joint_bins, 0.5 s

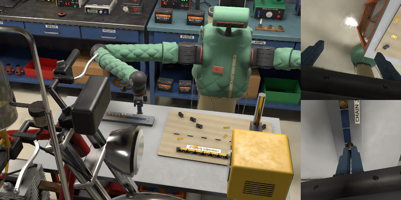R joints 107 81 -93 122 -80 100 -53, 581 -469 67, 0 1 -100, -100 -9 0, 5. L joints 115 66 -83 106 110 -115 45, 647 425 279, 0 0 -100, 0 -100 0, 110. Torso joints 484. Base. Camera 2142 -201 1342, -79 -11 -60, -12 99 -1

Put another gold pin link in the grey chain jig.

118 141 127 119 117 122 132 0 128 128 128 128 128 128 128 255 128 128 128 128
